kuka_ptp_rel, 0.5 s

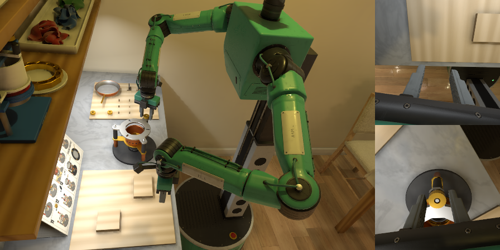R joints 69 28 -101 105 66 -76 -161, 481 -71 156, 0 -1 -100, -88 47 0, 37. L joints 29 71 -51 116 66 -80 30, 445 409 201, 0 0 -100, -17 -99 0, 42. Torso joints 901. Base. Camera 562 965 1015, -21 -73 -65, -98 15 14

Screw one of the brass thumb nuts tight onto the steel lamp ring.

R: PTP_REL {A1 0.03, A2 0.04, A3 0.03, A4 -0.06, A5 0.12, A6 0.07, A7 -0.29}
R: GRIP(28.7)
